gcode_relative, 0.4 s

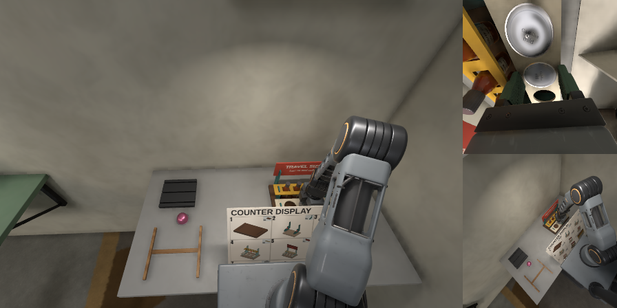R 430 -167 853, 5 0 -100, -100 -2 -5, 60. Base. Camera 19 164 1620, 68 -2 -73, -3 -100 0

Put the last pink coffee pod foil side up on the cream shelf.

G91 G1 X-0.2 Y1.4 Z32.0 A0.2 B0.0 C0.3 S60.1
